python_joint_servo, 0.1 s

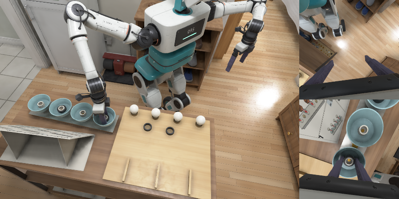R joints 41 132 -81 122 -75 50 112, 145 -554 69, 0 0 -100, -82 58 0, 45. L joints 99 65 -89 129 -81 94 -115, 344 250 163, 0 0 -100, 0 100 0, 128. Torso joints 306. Base. Camera 695 -714 935, -46 39 -79, 61 79 3
right.servo_j([0.721, 2.309, -1.416, 2.130, -1.316, 0.871, 1.957])
right.gripper.move(0.045)
left.servo_j([1.732, 1.126, -1.558, 2.252, -1.417, 1.648, -2.008])
left.gripper.move(0.128)
torso.move(0.306)
base.move(0.000, 0.000, 0.000)

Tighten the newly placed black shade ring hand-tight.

right.servo_j([0.719, 2.309, -1.414, 2.127, -1.315, 0.869, 1.972])
right.gripper.move(0.035)
left.servo_j([1.731, 1.125, -1.558, 2.251, -1.417, 1.648, -2.008])
